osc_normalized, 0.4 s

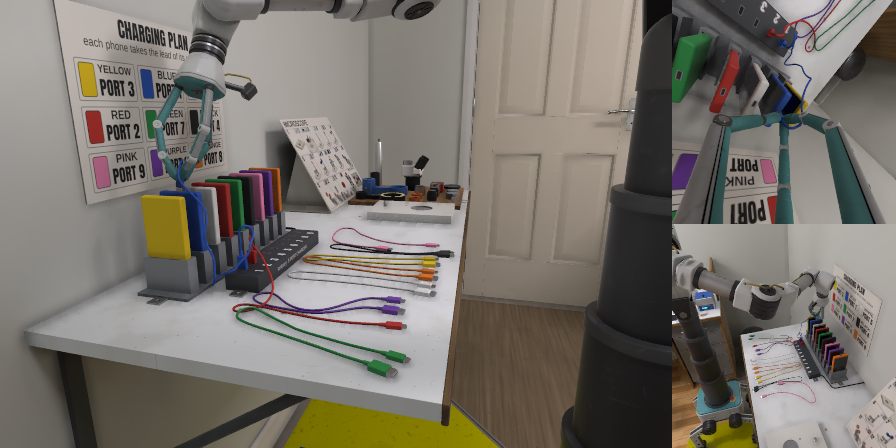R 678 -43 192, 6 43 -90, -6 90 42, 0, tips 0 -11 197, 3 2 199, -3 2 199. Base. Camera 214 562 286, 30 -92 -25, -95 -30 -2

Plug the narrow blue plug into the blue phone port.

[0.005, -0.001, -0.011, -0.008, 0.152, 0.000, 0.16, 0.000, 0.000, 0.000, 0.000, 0.000, 0.000, 0.000, 0.000, 0.000, 0.000, 0.000, 0.000]
